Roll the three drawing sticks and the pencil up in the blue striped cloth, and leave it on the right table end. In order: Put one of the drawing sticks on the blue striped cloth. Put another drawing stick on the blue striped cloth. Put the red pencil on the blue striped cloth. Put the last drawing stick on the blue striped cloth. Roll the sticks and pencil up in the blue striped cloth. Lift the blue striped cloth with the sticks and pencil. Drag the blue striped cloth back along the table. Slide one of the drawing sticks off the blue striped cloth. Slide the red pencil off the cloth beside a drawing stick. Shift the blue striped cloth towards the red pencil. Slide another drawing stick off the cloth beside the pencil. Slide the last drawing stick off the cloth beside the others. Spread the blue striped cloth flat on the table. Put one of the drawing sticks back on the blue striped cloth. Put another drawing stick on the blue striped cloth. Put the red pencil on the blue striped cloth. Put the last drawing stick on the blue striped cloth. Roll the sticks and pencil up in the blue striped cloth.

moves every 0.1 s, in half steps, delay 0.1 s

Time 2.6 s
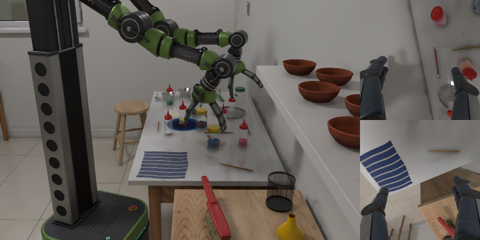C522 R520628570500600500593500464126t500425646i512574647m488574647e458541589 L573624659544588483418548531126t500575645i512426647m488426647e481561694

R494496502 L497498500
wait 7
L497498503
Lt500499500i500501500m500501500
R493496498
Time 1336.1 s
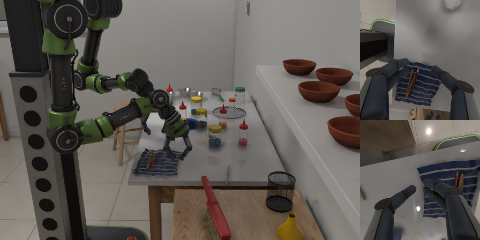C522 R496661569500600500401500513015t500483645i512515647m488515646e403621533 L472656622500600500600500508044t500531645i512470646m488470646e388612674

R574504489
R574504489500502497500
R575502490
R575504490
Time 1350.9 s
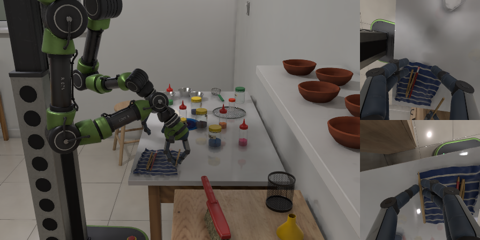C522 R493663567500600496401500513003t500491646i512510647m488511647e401621532 L472656622500600500600500508044t500531645i512470646m488470646e388612674

R452502524
R452504524
R453504525498498501500
R452504526
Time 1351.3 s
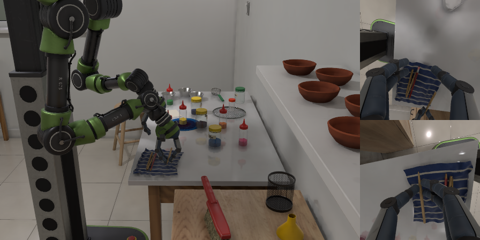C522 R485663571500600496401501512003t500491646i512510647m488511647e397620528 L472656622500600500600500508044t500531645i512470646m488470646e388612674

R455504527
R456504525
R459506523500498500500
R462506520
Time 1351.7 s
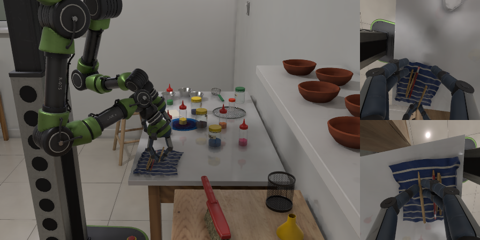C522 R477664576500600495401501512003t500491646i512510647m488511647e396619524 L472656622500600500600500508044t500531645i512470646m488470646e388612674

R467508519
R470508517
R473510514
R476510512
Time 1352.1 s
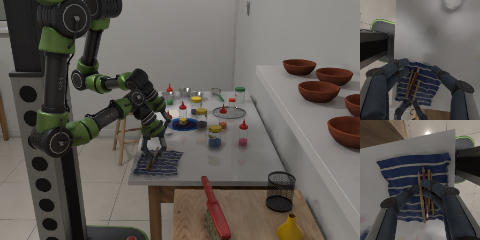C522 R471665579500600495401501511003t500491646i512510647m488511647e396618520 L472656622500600500600500508044t500531645i512470646m488470646e388612674

R479508512
R482508510
R485506507
R487506506
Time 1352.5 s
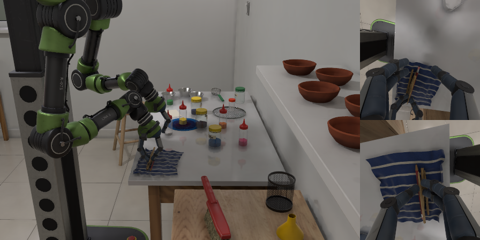C522 R468667581500600495401501511003t500491646i512510647m488511647e397618518 L472656622500600500600500508044t500531645i512470646m488470646e388612674

R489506506
R491506505
hold
hold
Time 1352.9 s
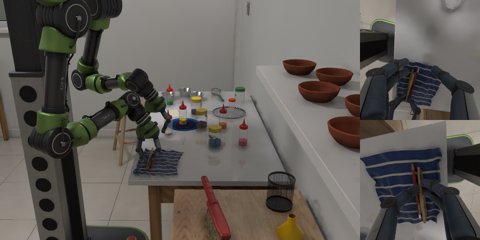C522 R466668582500600495401501511003t500491646i512510647m488511647e397618518 L472656622500600500600500508044t500531645i512470646m488470646e388612674

R500500500
hold
R500500500
hold
R499502498
R499504498
R499508498
R497508500
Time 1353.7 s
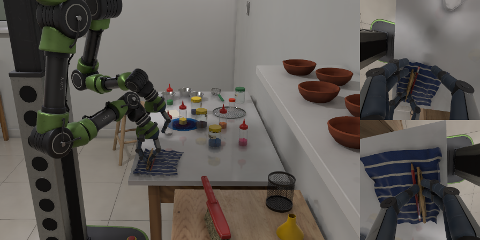C522 R466668582500600495401501511003t500491646i512510647m488511647e397618517 L472656622500600500600500508044t500531645i512470646m488470646e388612674

R498510501
R500510500
R500510500
hold
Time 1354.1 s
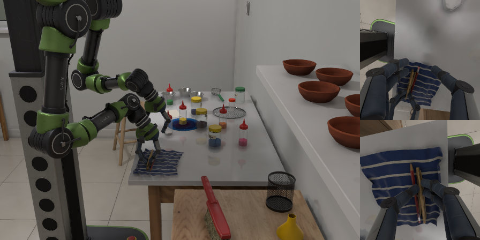C522 R466670582500600495401501511003t500491646i512510647m488511647e397618517 L472656622500600500600500508044t500531645i512470646m488470646e388612674

hold
hold
R500500500t500505498i500495498m500496499
Rt500502499i500498499m500499499
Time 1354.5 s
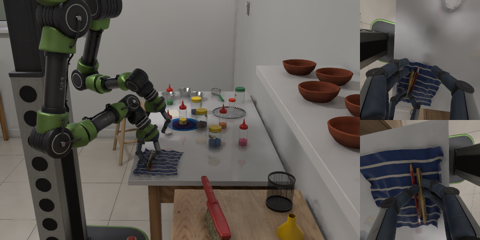C522 R466671582500600495401501511003t500491646i512510647m488511647e397618517 L472656622500600500600500508044t500531645i512470646m488470646e388612674

Rt500499500i500501500m500501500
Rt500498500i500502500m500502500
Rt500497500i500504500m500503500
Rt500496500i500504500m500504500
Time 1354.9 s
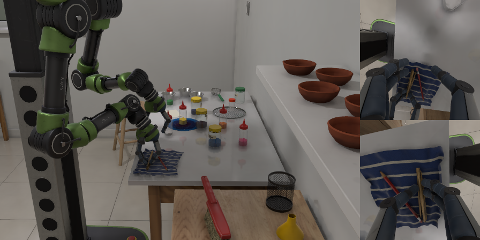C522 R466671582500600495401501511006t500489646i512511647m488513647e397618517 L472656622500600500600500508044t500531645i512470646m488470646e388612674

Rt500496500i500502500m500502500
Rm500499500
hold
hold
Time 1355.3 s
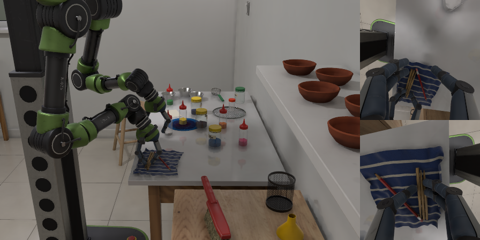C522 R466671582500600495401501511013t500485646i512514647m488514647e397618517 L472656622500600500600500508044t500531645i512470646m488470646e388612674

Rt500501500
hold
hold
hold
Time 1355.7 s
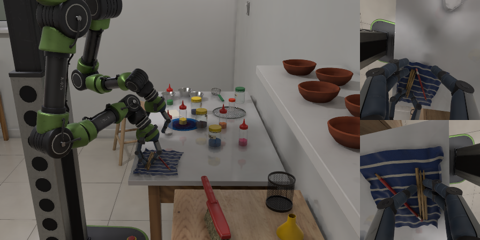C522 R466671582500600495401501511012t500485646i512514647m488513647e397618517 L472656622500600500600500508044t500531645i512470646m488470646e388612674

hold
R499498498
R499494498t500499500m500501500
R497490497
